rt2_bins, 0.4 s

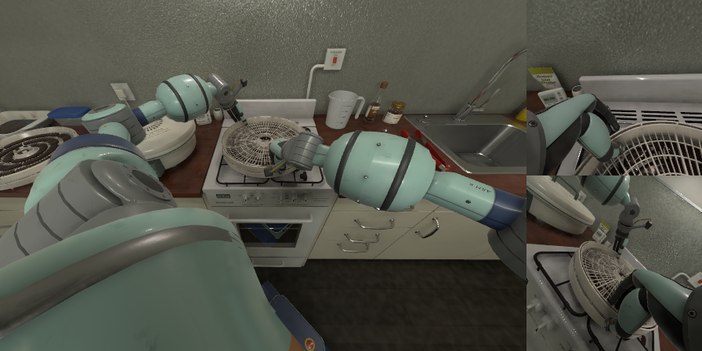R 433 328 979, 19 14 -97, 42 88 21, 23, tips 15 28 124, 21 67 125, 5 66 125, -12 65 121. L 548 638 976, 34 -28 -90, -37 -92 15, 22, tips 16 -28 124, 22 -65 125, 5 -64 125, -12 -59 121. Camera 105 58 1372, 48 50 -72, 71 -70 -1

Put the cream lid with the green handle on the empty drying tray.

0 128 116 166 128 128 128 167 128 128 128 128 128 128 127 129 129 128 129 128 122 131 179 133 131 134 163 128 129 128 128 126 128 128 126 128 128 123 128
